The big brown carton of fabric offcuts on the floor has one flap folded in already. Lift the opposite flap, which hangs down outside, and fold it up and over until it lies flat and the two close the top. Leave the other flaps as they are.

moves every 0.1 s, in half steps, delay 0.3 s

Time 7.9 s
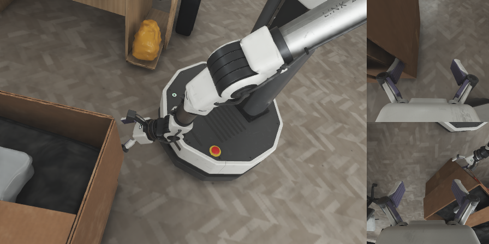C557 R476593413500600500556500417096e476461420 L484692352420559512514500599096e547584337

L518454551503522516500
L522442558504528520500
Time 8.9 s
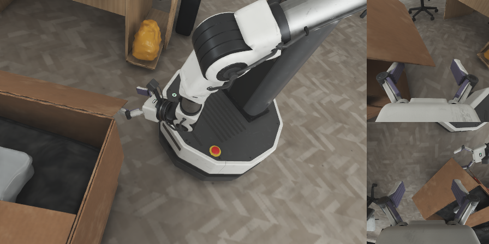C557 R476593413500600500556500417096e476461420 L491662371419534548553510584096e534566332

L498422473490512514500
L494432468488506510500
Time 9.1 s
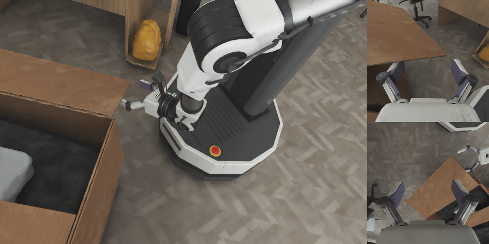C557 R476593413500600500556500417096e476461420 L492652371420528554559516579095e530559330

L494442466488502508500
L493448463487500504500
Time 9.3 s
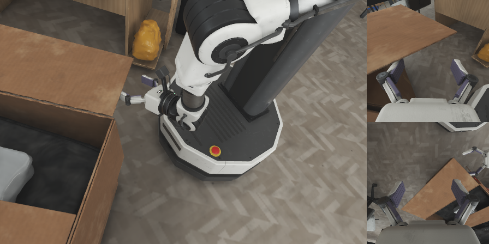C557 R476593413500600500556500417096e476461420 L492644368421527556561521576095e527551328

L494452460485500498500
L495452456483502493500
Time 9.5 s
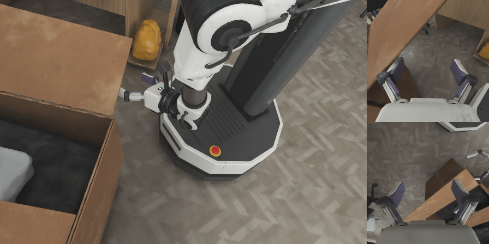C557 R476593413500600500556500417096e476461420 L492637365421528555561526575096e525545327

L496450453481502485500
L494450447477502480500
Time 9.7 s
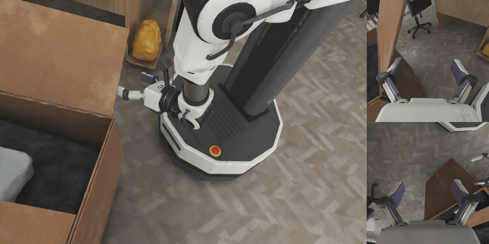C557 R476593413500600500556500417096e476461420 L491633361421531553561530573096e524538326

L494452441476502476500
L494458435475500472500
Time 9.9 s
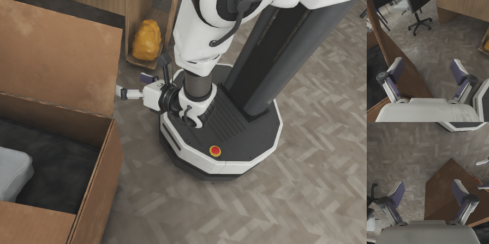C557 R476593413500600500556500417096e476461420 L491628356423538551563531571095e523529324

L491466430472498471500
L488476428473494473500
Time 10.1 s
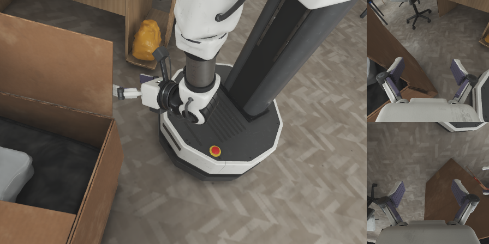C557 R476593413500600500556500417096e476461420 L490623350427549548566531568095e522519324

L484490428473492473500
L482504428473490473500
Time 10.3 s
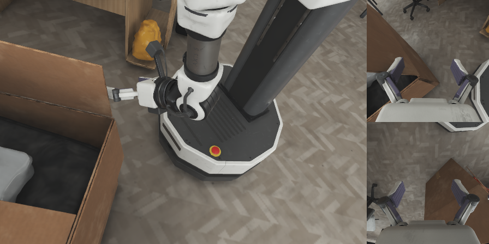C557 R476593413500600500556500417096e476461420 L490620343433560543569531565096e522509324

L478516427471488473500
L477530425471486473500
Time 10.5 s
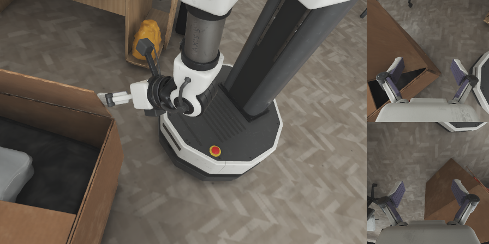C557 R476593413500600500556500417096e476461420 L488619336438570535570530564096e523502324

L478546427473486473500
L479560431473486473500
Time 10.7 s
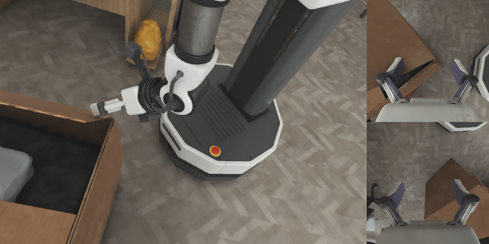C557 R476593413500600500556500417096e476461420 L486620329444578526571530564096e524500324

L483566438476488476500
L490564449480490481500
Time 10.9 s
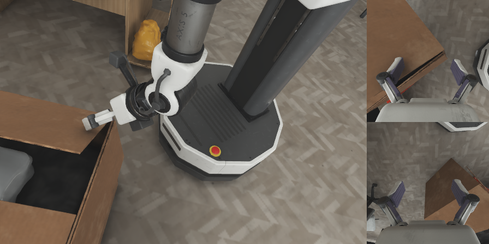C557 R476593413500600500556500417096e476461420 L483625321451586516571529564096e524502323

L496554459483492486500
L498542473489494491500
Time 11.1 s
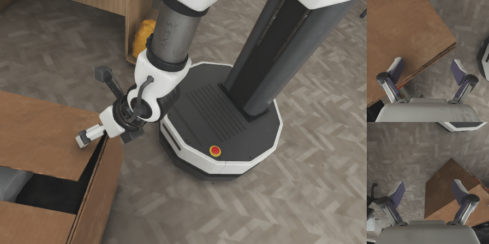C557 R476593413500600500556500417096e476461420 L481632315458591507571527565096e523507322

L498528488494496495500
L499516496
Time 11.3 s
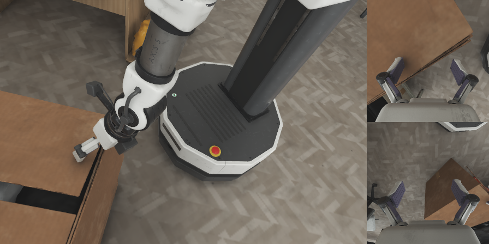C557 R476593413500600500556500417096e476460420 L481638310463593501571527565096e523513320

L502504499
hold
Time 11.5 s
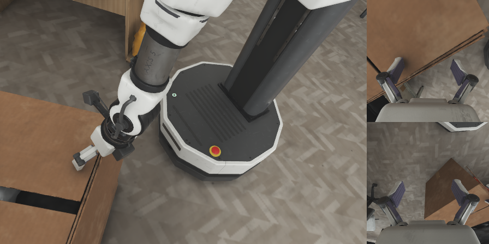C557 R476593413500600500556500417096e476460420 L480642309465594499571527565096e523516320

hold
L509472503
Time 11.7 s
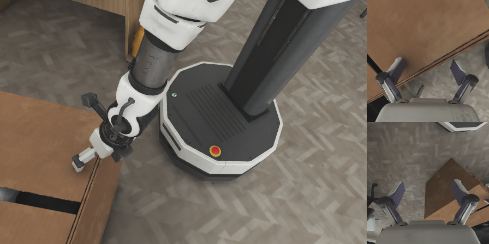C557 R476593413500600500556500417096e476461420 L480642309465594498570528565096e523517320

L516440505
L528416510
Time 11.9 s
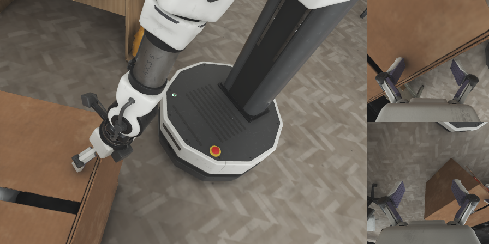C557 R476593413500600500556500417096e476461420 L480642308465594498570528565096e523517320

L540412513
L548414514
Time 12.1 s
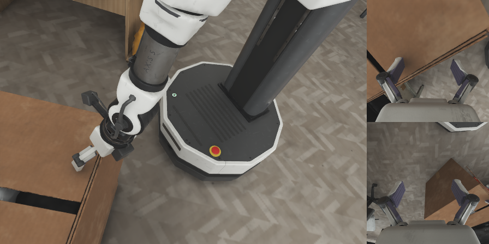C557 R476593413500600500556500417096e476461420 L481636309465594498570528566096e523510321

L551426516
L535456510
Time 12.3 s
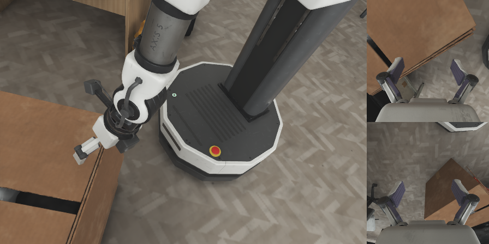C557 R476593413500600500556500417096e476461420 L484627310465594498570528566096e524501324

L516484504
hold
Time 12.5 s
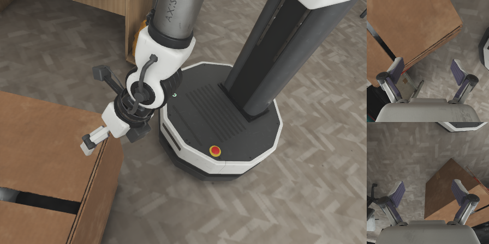C557 R476593413500600500556500417096e476461420 L489619312465594498570528566096e525492327

hold
hold
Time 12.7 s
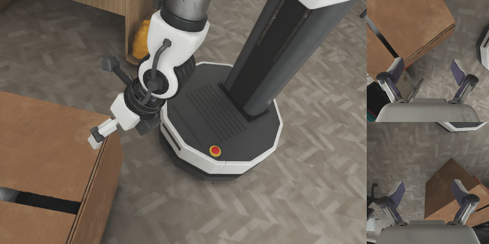C557 R476593413500600500556500417096e476461420 L491617312465594498570528566096e525490328

hold
L503498501
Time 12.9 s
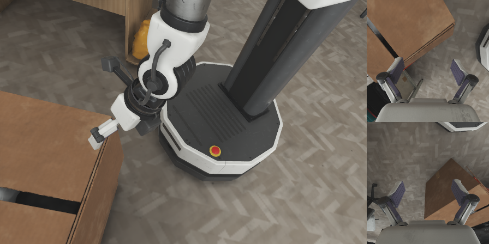C557 R476593413500600500556500417096e476461420 L491617312465594498570527566096e525490328

L504496501
hold
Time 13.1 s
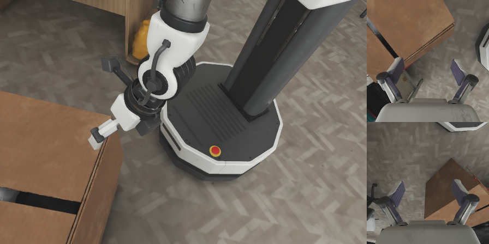C557 R476593413500600500556500417096e476461420 L491617312465594498570527566096e525490328

hold
hold
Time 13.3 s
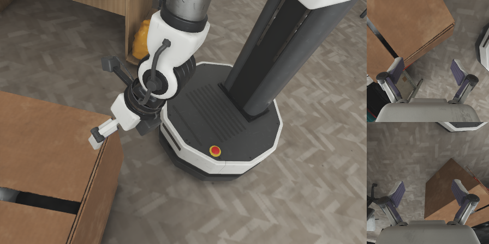C557 R476593413500600500556500417096e476461420 L491617312465594498570527566096e525490328

hold
L503500501
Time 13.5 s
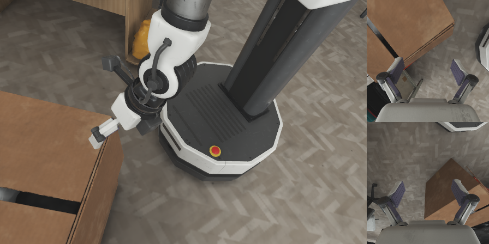C557 R476593413500600500556500417096e476461420 L491617312465594498570527566096e525490328

hold
hold
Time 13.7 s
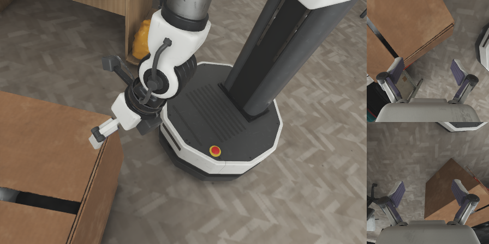C557 R476593413500600500556500417096e476461420 L491617312465594498570527566096e525490328

hold
hold
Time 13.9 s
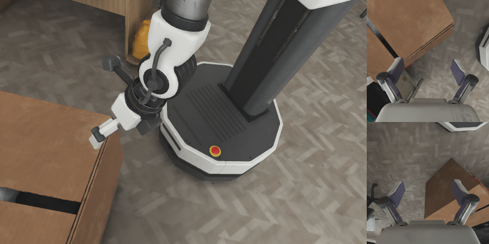C557 R476593413500600500556500417096e476461420 L491617312465594498570527566096e525490328

hold
hold
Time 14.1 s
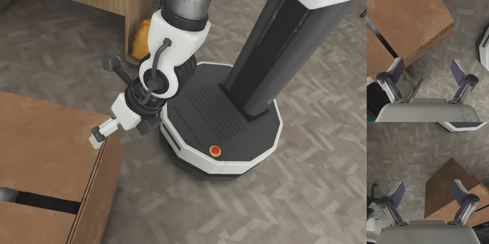C557 R476593413500600500556500417096e476461420 L491617312465594498570527566096e525490328

done
